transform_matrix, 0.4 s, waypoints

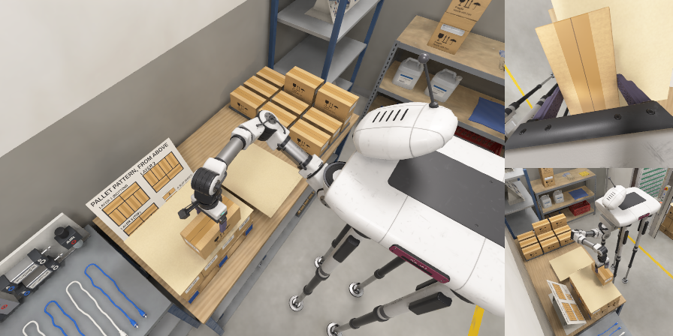R 520 371 1196, 0 8 -100, 100 -1 0, 95. Base. Camera 173 598 2081, 34 -45 -83, -79 -61 0
matrix: 0.009 1.000 -0.003 0.520 0.997 -0.009 0.079 0.371 0.079 -0.004 -0.997 1.196; gripper: 0.095
base: 0.000 0.000 0.000

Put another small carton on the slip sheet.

matrix: 0.002 1.000 0.006 0.518 0.996 -0.003 0.085 0.472 0.085 0.006 -0.996 1.194; gripper: 0.090
